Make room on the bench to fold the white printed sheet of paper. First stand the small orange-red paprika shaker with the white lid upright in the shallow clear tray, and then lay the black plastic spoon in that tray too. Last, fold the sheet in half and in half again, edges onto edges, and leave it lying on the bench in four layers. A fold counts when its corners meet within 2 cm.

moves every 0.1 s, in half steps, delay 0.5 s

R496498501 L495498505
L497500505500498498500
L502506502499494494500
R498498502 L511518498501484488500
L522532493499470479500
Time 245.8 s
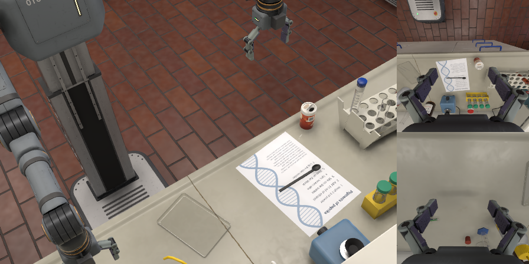C551 R417754354500600500585500553106e374703423 L531712489500600500585500553106e500672563

L532542487496458470500
L541548483494448462500
L544548477488440454500
L545544473482432451500
L543536473475430447500
L538524476471432448500
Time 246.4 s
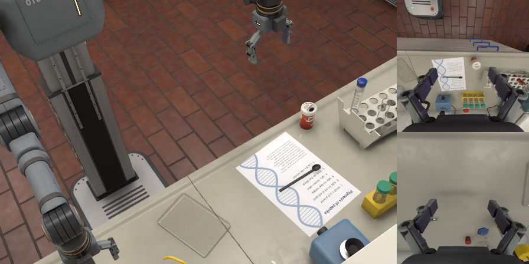C551 R417754354500600500585500553106e374703423 L533714488505600501580495560106e500675562

L532514478468436450500
L522504483467444456500
L515498487470452462500
L510494494476464472500
L505494497484478480500
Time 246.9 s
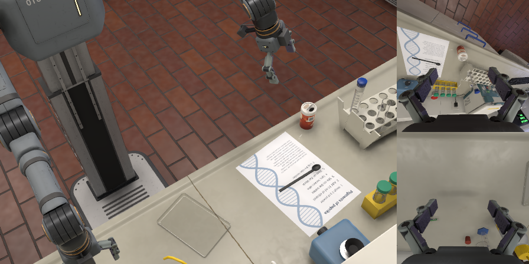C551 R417754354500600500585500553106e374703423 L544725483539592501538483591106e495695556

L500494500
L498496502497496495500
hold
hold
hold
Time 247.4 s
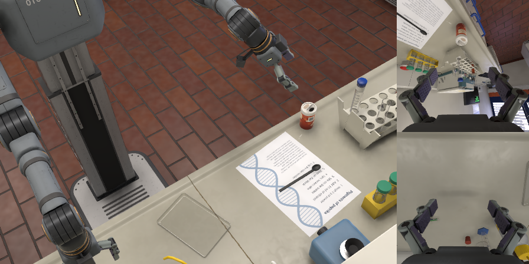C551 R417755354500600500585500553106e374703423 L549727479561579502501497600106e490705553

hold
hold
L495494503
hold
hold
L495496503
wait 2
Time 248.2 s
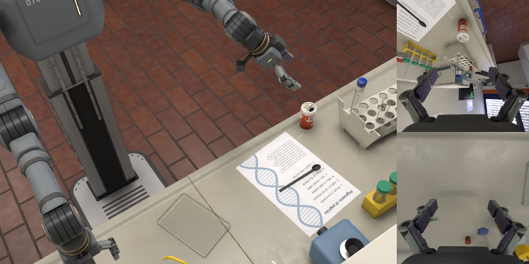C551 R417754354500600500585500553106e374703423 L549726479564577502496500600106e489706552

R498498502493500494500
R498498500486500491500
R498498500475500484500
R498498500468500480500
R498498502469500481500
R498498500475500484500
R498498500484500490500
